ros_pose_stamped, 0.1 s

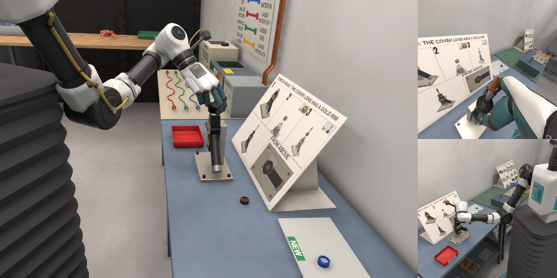R 475 -352 205, 32 -19 -93, -52 -85 -1, 39, tips 15 19 124, 24 73 126, 5 73 125, -10 42 56, -22 42 51. Base. Camera -329 -638 507, 84 31 -43, 37 -93 6
pose: {position: {x: 0.4748, y: -0.3521, z: 0.2050}, orientation: {x: 0.945, y: -0.267, z: 0.183, w: 0.049}}
gripper: {position: 0.0388}
thumb: {thumb_x: 0.0150, thumb_y: 0.0192, thumb_z: 0.1243}
index: {index_x: 0.0244, index_y: 0.0733, index_z: 0.1258}
middle: {middle_x: 0.0054, middle_y: 0.0726, middle_z: 0.1248}
ring: {ring_x: -0.0099, ring_y: 0.0425, ring_z: 0.0560}
little: {little_x: -0.0219, little_y: 0.0420, little_z: 0.0508}
base: {forward: 0.0000, left: 0.0000, turn_left: 0.000}

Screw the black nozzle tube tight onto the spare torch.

pose: {position: {x: 0.4745, y: -0.3533, z: 0.2051}, orientation: {x: 0.978, y: -0.090, z: 0.188, w: 0.014}}
gripper: {position: 0.0444}
thumb: {thumb_x: 0.0150, thumb_y: 0.0170, thumb_z: 0.1243}
index: {index_x: 0.0241, index_y: 0.0751, index_z: 0.1257}
middle: {middle_x: 0.0054, middle_y: 0.0744, middle_z: 0.1248}
ring: {ring_x: -0.0100, ring_y: 0.0427, ring_z: 0.0559}
little: {little_x: -0.0214, little_y: 0.0416, little_z: 0.0510}
